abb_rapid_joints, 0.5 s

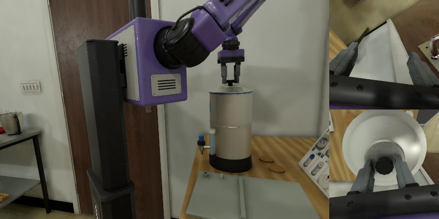R joints 143 39 53 123 99 86 164, 391 -128 366, 0 0 -100, -83 56 0, 40. L joints 148 110 47 136 -36 -144 89, 326 385 312, 0 0 -100, 0 100 0, 94. Torso joints 846. Base. Camera -271 -642 398, 53 83 -17, 84 -55 -6
T_ROB_R: MoveAbsJ [142.5,39.2,53.0,122.7,99.2,85.6,163.7], vmax, fine, tool0;
T_ROB_R: g_MoveTo 39.9;
T_ROB_L: MoveAbsJ [147.8,110.2,46.8,135.6,-35.8,-144.4,89.2], vmax, fine, tool0;
T_ROB_L: g_MoveTo 94.0;
Set_torso [845.6];
Set_base [0.0,0.0,0.0];

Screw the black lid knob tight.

T_ROB_R: MoveAbsJ [145.0,39.3,54.5,121.2,100.8,89.4,160.0], vmax, fine, tool0;
T_ROB_L: MoveAbsJ [147.7,110.3,46.8,135.6,-35.8,-144.4,89.2], vmax, fine, tool0;
